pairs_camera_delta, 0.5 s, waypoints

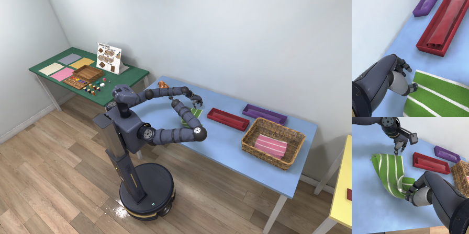R 62 -4 1701, -11 67 73, 83 -34 43, 0, tips 14 39 125, 16 53 126, 7 44 67, -10 42 60, -21 41 54. L 200 -96 1936, 12 76 64, -93 31 -20, 22, tips 15 -21 124, 15 -73 125, 6 -43 74, -10 -40 66, -22 -40 59. Base. Camera 1336, -10 -72 -69

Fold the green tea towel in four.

R: position x=+0 y=+0 z=+0 thumb thumb_x=+2 thumb_y=+8 thumb_z=-2 index index_x=+1 index_y=-7 index_z=-2 middle middle_x=+0 middle_y=+0 middle_z=-1 ring ring_x=+0 ring_y=+0 ring_z=-1 little little_x=+0 little_y=+1 little_z=-2 | L: position x=+9 y=+34 z=+23 rotation rx=-0.1 ry=+1.6 rz=+1.1 grip=+1 thumb thumb_x=+0 thumb_y=+0 thumb_z=+0 index index_x=-1 index_y=+0 index_z=+0 middle middle_x=+0 middle_y=+0 middle_z=+0 ring ring_x=+0 ring_y=+0 ring_z=+0 little little_x=+0 little_y=+0 little_z=+0 | base forward=+0 left=+0 turn_left=+0.0
